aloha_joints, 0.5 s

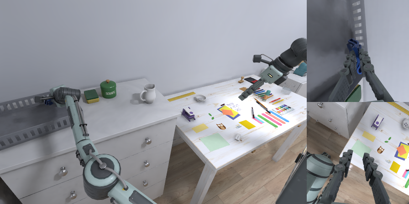R joints 150 61 -104 110 -62 96 -147, 450 -237 186, 39 13 -91, 32 -95 0, 28. L joints 103 36 -97 35 71 -42 -61, 903 506 85, 82 30 -48, 45 17 88, 8. Torso joints 280. Camera 113 425 542, 71 -42 -57, -47 -88 6
[1.792, 0.628, -1.696, 0.607, 1.234, -0.725, -1.071, 0.06, 2.625, 1.058, -1.808, 1.922, -1.074, 1.676, -2.558, 0.24, 0.280]

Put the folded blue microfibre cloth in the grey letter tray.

[1.774, 0.628, -1.668, 0.602, 1.292, -0.824, -1.126, 0.00, 2.625, 1.057, -1.808, 1.923, -1.074, 1.676, -2.557, 0.24, 0.280]
